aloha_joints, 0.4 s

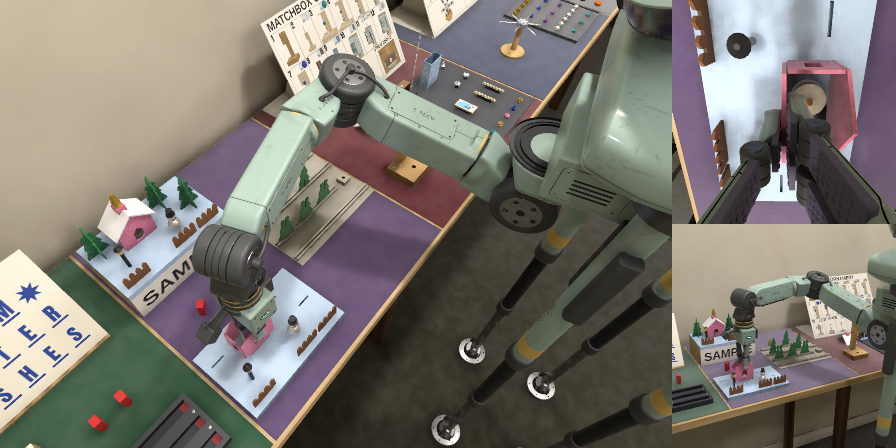R joints 3 105 -88 100 -74 89 19, 559 381 87, 0 0 -100, 98 -20 0, 2. Torso joints 614. Base. Camera 305 590 827, 25 -52 -82, -90 -44 0
[0.047, 1.841, -1.534, 1.748, -1.297, 1.558, 0.338, 0.02, 0.614, 0.000, 0.000, 0.000]

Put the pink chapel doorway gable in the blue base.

[0.047, 1.831, -1.546, 1.753, -1.310, 1.546, 0.341, 0.00, 0.614, 0.000, 0.000, 0.000]
